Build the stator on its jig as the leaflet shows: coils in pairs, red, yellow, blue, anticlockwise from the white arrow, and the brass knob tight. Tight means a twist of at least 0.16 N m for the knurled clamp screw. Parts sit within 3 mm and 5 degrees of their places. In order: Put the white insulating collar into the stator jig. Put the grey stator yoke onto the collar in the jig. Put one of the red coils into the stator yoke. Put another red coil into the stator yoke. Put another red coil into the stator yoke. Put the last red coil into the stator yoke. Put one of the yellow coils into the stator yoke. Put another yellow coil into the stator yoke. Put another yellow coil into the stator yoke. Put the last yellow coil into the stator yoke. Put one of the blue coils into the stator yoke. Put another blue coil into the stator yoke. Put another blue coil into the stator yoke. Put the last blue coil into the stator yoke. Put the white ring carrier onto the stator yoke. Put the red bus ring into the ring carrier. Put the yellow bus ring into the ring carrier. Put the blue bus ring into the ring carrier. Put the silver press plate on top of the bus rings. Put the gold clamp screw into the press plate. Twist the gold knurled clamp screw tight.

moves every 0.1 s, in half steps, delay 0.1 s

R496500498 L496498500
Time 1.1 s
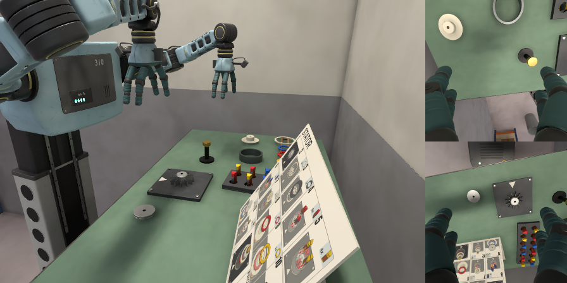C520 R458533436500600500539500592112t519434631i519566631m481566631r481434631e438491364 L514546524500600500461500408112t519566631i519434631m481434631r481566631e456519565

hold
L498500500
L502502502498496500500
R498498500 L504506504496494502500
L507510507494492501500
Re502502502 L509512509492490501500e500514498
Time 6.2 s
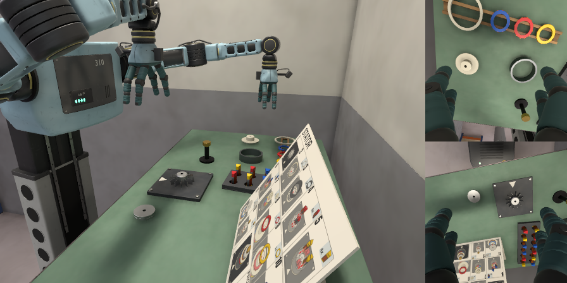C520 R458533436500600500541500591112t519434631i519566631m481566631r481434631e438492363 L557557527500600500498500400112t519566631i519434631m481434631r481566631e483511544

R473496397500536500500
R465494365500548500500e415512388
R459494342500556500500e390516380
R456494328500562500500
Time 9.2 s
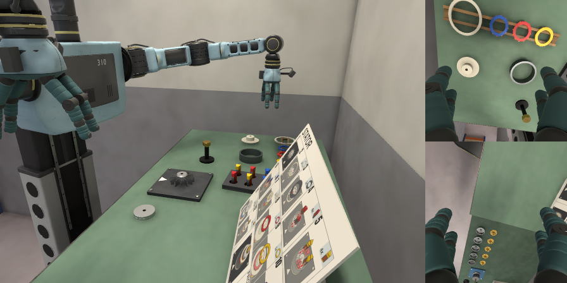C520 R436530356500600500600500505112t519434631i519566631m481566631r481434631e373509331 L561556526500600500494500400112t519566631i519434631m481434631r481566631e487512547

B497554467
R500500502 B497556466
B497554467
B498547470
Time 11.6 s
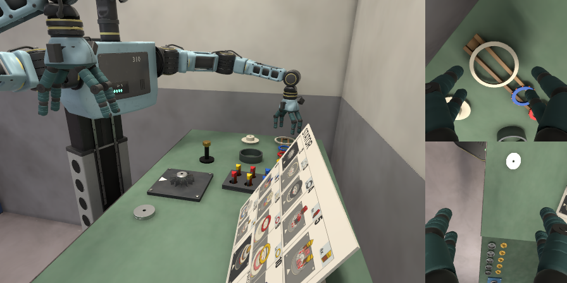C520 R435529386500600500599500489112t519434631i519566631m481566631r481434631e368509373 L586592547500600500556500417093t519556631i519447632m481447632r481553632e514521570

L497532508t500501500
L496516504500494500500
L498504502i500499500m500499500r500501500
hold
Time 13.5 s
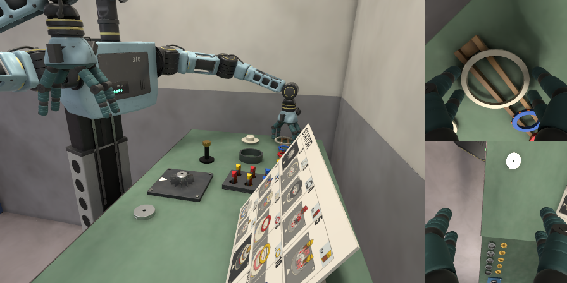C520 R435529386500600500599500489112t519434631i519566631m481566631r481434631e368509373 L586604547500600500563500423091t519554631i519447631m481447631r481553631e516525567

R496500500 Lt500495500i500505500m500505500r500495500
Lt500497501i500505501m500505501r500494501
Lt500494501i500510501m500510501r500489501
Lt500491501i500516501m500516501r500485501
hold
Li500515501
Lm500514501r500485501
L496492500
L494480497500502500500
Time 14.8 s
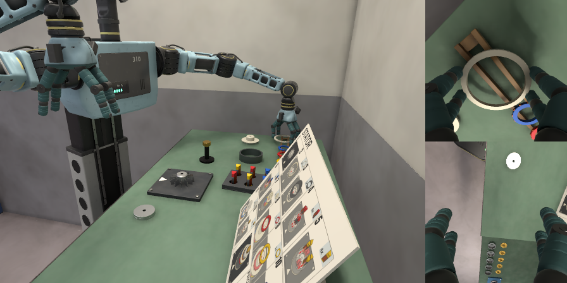C520 R435530385500600500599500489112t519434631i519566631m481566631r481434631e368509373 L584601545501600500560500420084t519550631i519450631m481450631r481550631e514523570

L380478396500556502500
L371486389500562502500
L367490384500564502500
L365492382500566502500
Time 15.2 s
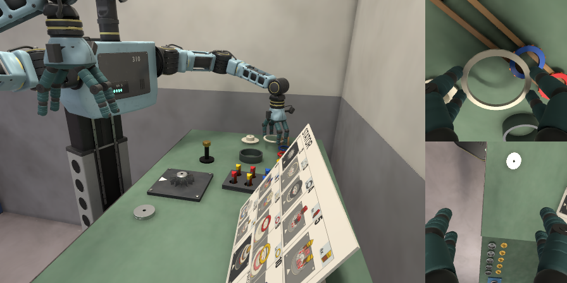C520 R435530385500600500599500489112t519434631i519566631m481566631r481434631e368509373 L567597530501600500536500407084t519550631i519450631m481450631r481550631e510521577

L365492382500566502500e511498487
L365494384500566502500e520498474
L365494384500564502500
L363494384500564502500
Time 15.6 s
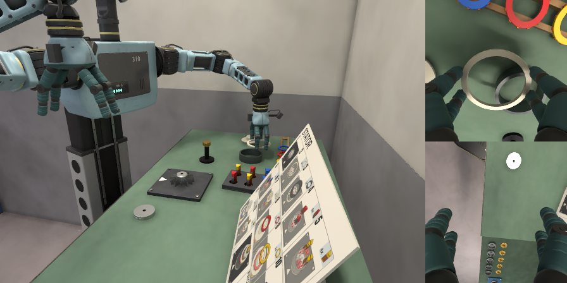C520 R435530385500600500599500489112t519434631i519566631m481566631r481434631e368509373 L550596514502600501506501400084t519550631i519450631m481450631r481550631e510521576

L363494384500566504500
L365494384500566504500
L365494384498566504500e546506402
L365494384498566502500e544508383
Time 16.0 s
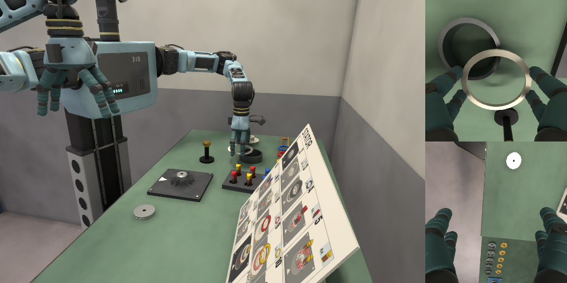C520 R435530385500600500599500489112t519434631i519566631m481566631r481434631e368509373 L526595493501600501466501406084t519550631i519450631m481450631r481550631e516522567

L365492384500566502500e539510367
L365492384500566500500e530512354
L365494384500564502500e519512345
L367494384498564502500e504514340
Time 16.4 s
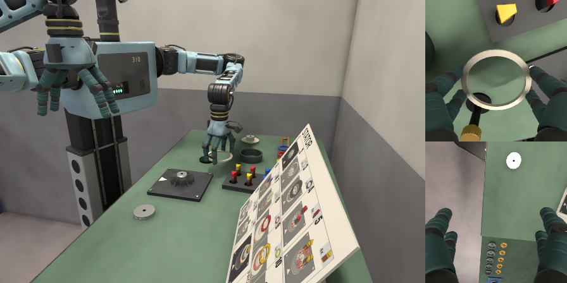C520 R435530385500600500599500489112t519434631i519566631m481566631r481434631e368509373 L506594475501600501436501424084t519550631i519450631m481450631r481550631e523524547

L373496391498562502500e489512343
L382500400498556502500e478514356
L404508420498546502500e474514383
L430516444498532502500
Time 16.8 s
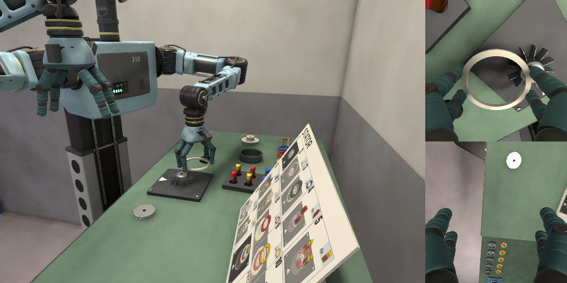C520 R435530385500600500599500489112t519434631i519566631m481566631r481434631e368509373 L488593459501600501416501446084t519550631i519450631m481450631r481550631e522525522

L459518468498520500500
L479512486
hold
hold
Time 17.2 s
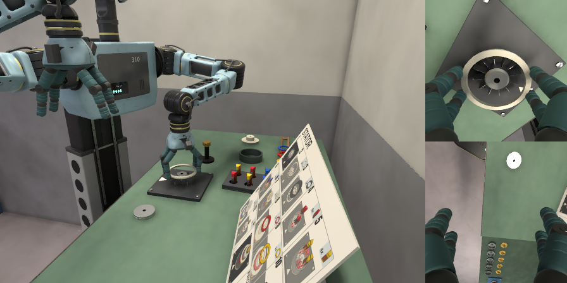C520 R435530385500600500599500489112t519434631i519566631m481566631r481434631e368509373 L477596449501600501408501462084t519550631i519450631m481450631r481550631e519527512

hold
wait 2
L500500504
hold
hold
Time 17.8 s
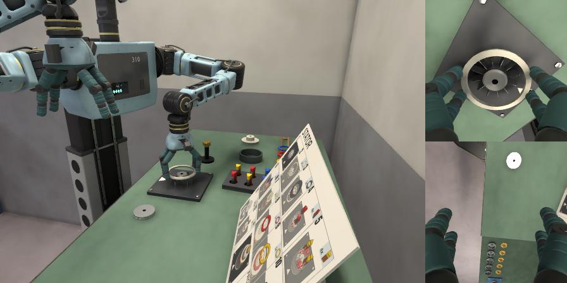C520 R435530385500600500599500489112t519434631i519566631m481566631r481434631e368509373 L477596449501600500407501462084t519550631i519450631m481450631r481550631e519528511

L501504506500500502500
L503506506
L503512506
L501518506
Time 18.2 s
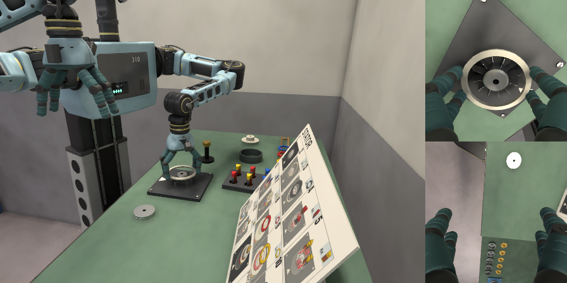C520 R435530385500600500599500489112t519434631i519566631m481566631r481434631e368509373 L477597450500600500407500462084t519550631i519450631m481450631r481550631e519528512

L500524504
L500530504
L500528502
L500526502
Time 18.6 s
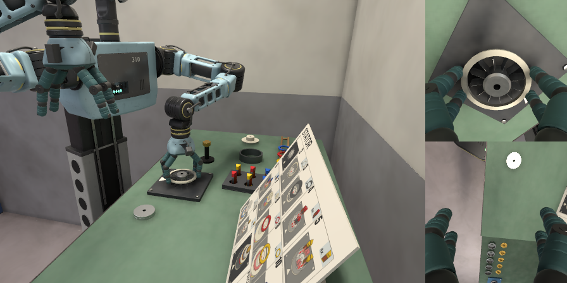C520 R435530385500600500599500489112t519434631i519566631m481566631r481434631e368509373 L477601450500600500407500462084t519550631i519450631m481450631r481550631e519530512

hold
L500510504
hold
hold
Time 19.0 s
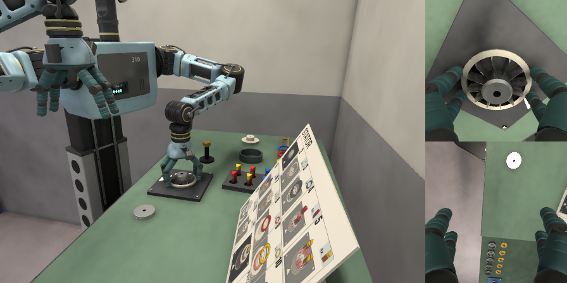C520 R435530385500600500599500489112t519434631i519566631m481566631r481434631e368509373 L477603450500600500407500462084t519550631i519450631m481450631r481550631e519531512

Lt499494501i501510501m501510501r501489501
L500498504t500498500i500504500m500503500r500496500
Lt500501500i500499500m500499500r500501500
Lt500503500i500497500m500497500r500503500
Lt500505500i500495500m500495500r500505500
Lt500505500i500494500m500494500r500505500
hold
Li500498500m500498500r500502500
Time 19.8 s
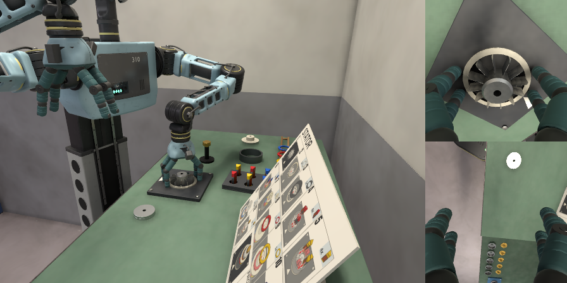C520 R435530385500600500599500489112t519434631i519566631m481566631r481434631e368509373 L477603450500600500407500462092t519555631i519446631m481447631r481554631e519531512

L500498502
L500486502
L500470502
L505448506498498500500
L517436515500494500500
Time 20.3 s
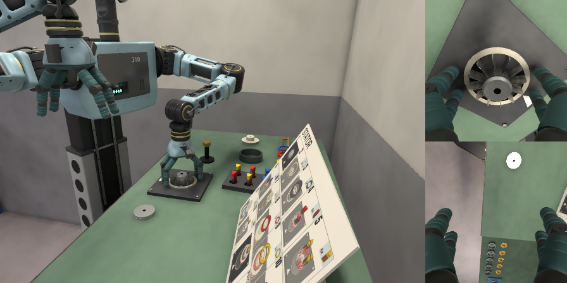C520 R435530385500600500599500489112t519434631i519566631m481566631r481434631e368509373 L477602450500600500407500462097t519557631i519443631m481444631r481557631e519531512

L545438540500484500500e521464556
L573452564500474500500e526466593
L601470587500464500500e524470622
L620486602500456500500
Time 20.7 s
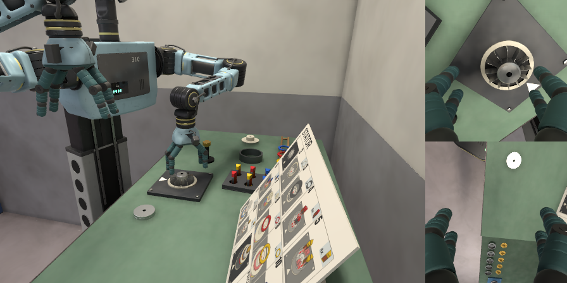C520 R435530385500600500599500489112t519434631i519566631m481566631r481434631e368509373 L483592454500600499410500456097t519557631i519443631m481444631r481557631e522526520

L631496609502452500500
L633502614502452500500
L635504614502452500500
L635504616502452500500e469484628
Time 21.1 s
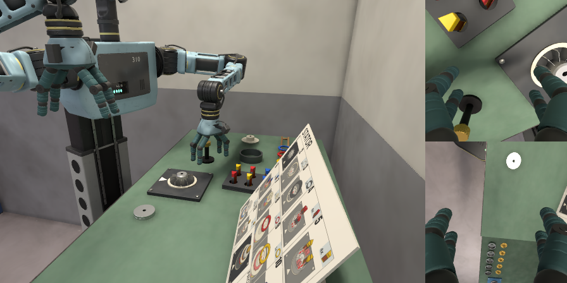C520 R435530385500600500599500489112t519434631i519566631m481566631r481434631e368509373 L503591470500600499423499436097t519557631i519443631m481444631r481557631e523523543

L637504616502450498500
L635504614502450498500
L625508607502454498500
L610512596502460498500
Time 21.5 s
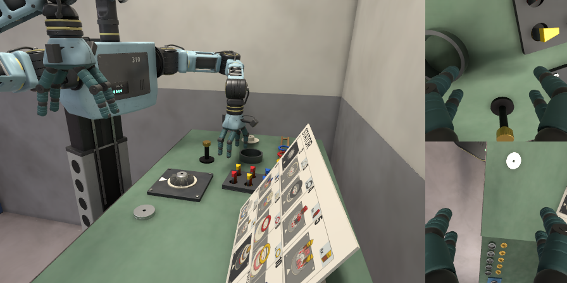C520 R435530385500600500599500489112t519434631i519566631m481566631r481434631e368509373 L524591488499600499443499418097t519557631i519443631m481444631r481557631e518521563

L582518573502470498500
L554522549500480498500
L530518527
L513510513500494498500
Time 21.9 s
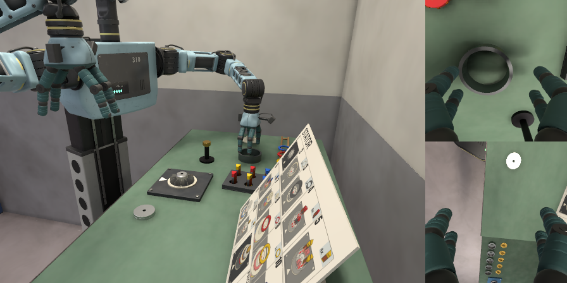C520 R435530385500600500599500489112t519434631i519566631m481566631r481434631e368509373 L539594500499600500458499409097t519557631i519443631m481444631r481557631e514521570

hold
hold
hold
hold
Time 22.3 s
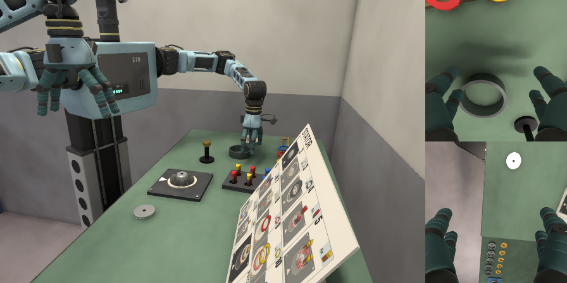C520 R435530385500600500599500489112t519434631i519566631m481566631r481434631e368509373 L541595501500600500461500408097t519557631i519443631m481444631r481557631e514521571

hold
L487498513
L474498528
L449498554
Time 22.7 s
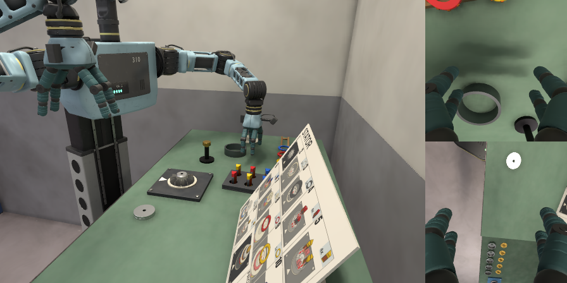C520 R435530385500600500599500489112t519434631i519566631m481566631r481434631e368509373 L540595502500600500461500408097t519557631i519443631m481444631r481557631e513521571

L433496575
L431496574
L445496560502500502500
L465498537
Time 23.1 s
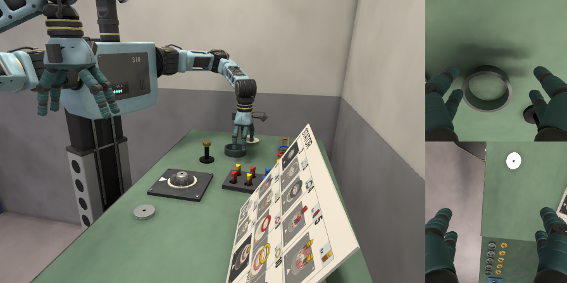C520 R435530385500600500599500489112t519434631i519566631m481566631r481434631e368509373 L532595511501600499461500408097t519557631i519443631m481444631r481557631e506521581

hold
L491500507
hold
hold
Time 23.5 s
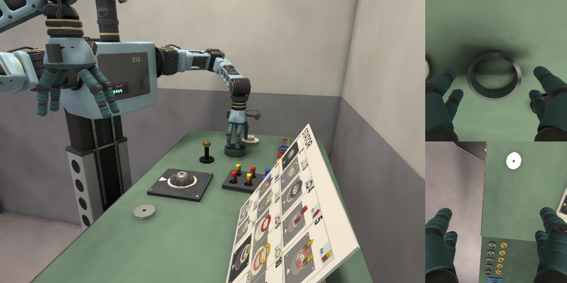C520 R435530385500600500599500489112t519434631i519566631m481566631r481434631e368509373 L528595516500600500461500408097t519557631i519443631m481444631r481557631e502520585

hold
L496508504
L493516507
L491530509
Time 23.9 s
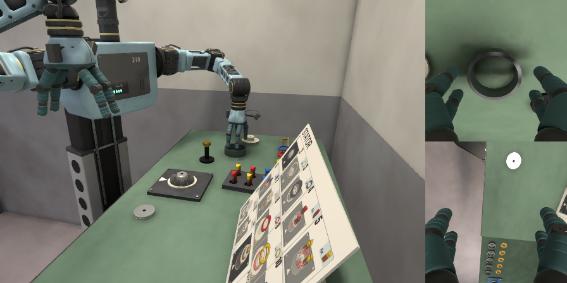C520 R435530385500600500599500489112t519434631i519566631m481566631r481434631e368509373 L527595516500600500461500408097t519557631i519443631m481444631r481557631e502520585

L489540511
L491540509
L494534505t500494500i500506500m500506500r500494500
L496522502t500496501i500505501m500505501r500495501
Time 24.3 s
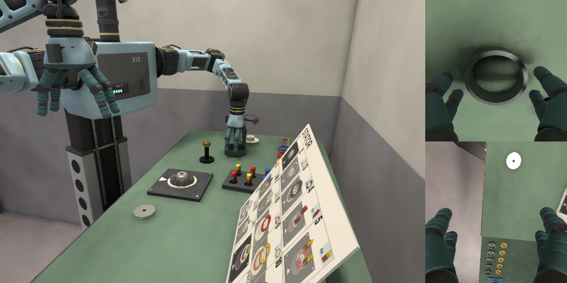C520 R435530385500600500599500489112t519434631i519566631m481566631r481434631e368509373 L526600517499600501461500408097t519557631i519443631m481444631r481557631e502521585

L498514500t500485502i500523502m500522502r500477502
Lt500496500i500505500m500504500r500495500
Lt500501499i500498499m500497499r500502499
Lt500490500i500518500m500518500r500481500
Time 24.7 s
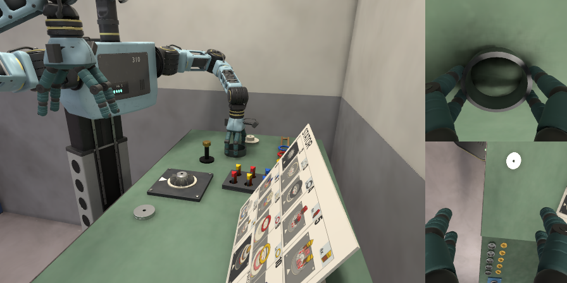C520 R435530385500600500599500489112t519434631i519566631m481566631r481434631e368509373 L526603517500600501461500408082t519549632i519451632m481452632r481549632e503521585

Lt500475499i500540495m500540495r500459495
Lt500464496i500554487m500554487r500446487
Li500553486m500552486r500447486
L498496500t499468496i500551487m500550487r500449487
L496484496498502498500t499470497i500548489m500548489r500452489
